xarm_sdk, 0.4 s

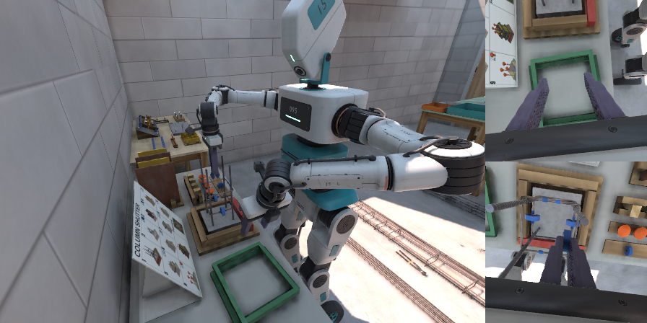R 451 -110 993, -1 -1 -100, 3 -100 1, 11. L 423 242 960, 5 -42 -91, -99 -11 0, 60. Base. Camera 632 719 1439, -32 -84 -44, -93 37 -3
right.set_servo_cartesian([451.1, -109.8, 993.3, 179.7, 0.3, 1.5])
right.set_gripper_position(72)
left.set_servo_cartesian([423.5, 242.1, 960.0, -180.0, -25.0, -83.4])
left.set_gripper_position(400)
base.move(0.0, 0.0, 0.0)

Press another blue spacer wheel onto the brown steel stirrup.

right.set_servo_cartesian([485.0, -71.7, 990.7, 180.1, 0.0, 1.6])
right.set_gripper_position(0)
left.set_servo_cartesian([423.3, 241.7, 960.1, -180.0, -25.1, -83.4])
left.set_gripper_position(397)
